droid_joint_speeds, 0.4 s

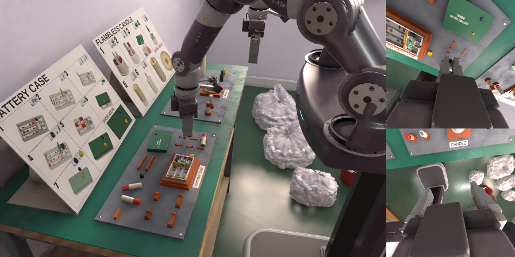R joints 29 -3 24 129 0 30 -29, 276 -309 999, 0 0 -100, 0 -100 0, 94. L joints -27 44 20 86 0 30 43, 449 -9 863, 0 0 -100, 27 -96 0, 11. Torso joints 723. Camera 295 755 1418, 14 -80 -58, -98 -18 0

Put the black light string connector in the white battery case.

[0.00, 0.00, 0.00, 0.00, 0.00, 0.00, 0.00, 0.00, 0.13, -0.14, 0.05, 0.13, 0.02, -0.05, -1.74, 1.00, 0.000]
